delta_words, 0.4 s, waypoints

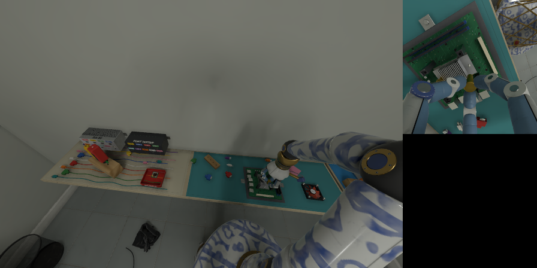R 346 651 314, 0 100 -1, -90 0 -43, 12, tips 0 -14 146, 13 7 146, -12 7 146. Base. Head 25 45. Camera 754, 0 71 71, 100 0 0

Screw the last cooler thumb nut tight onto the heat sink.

R right 2 down 34 ccw 8 close 12t500509495i488493493m513492493 B500500500
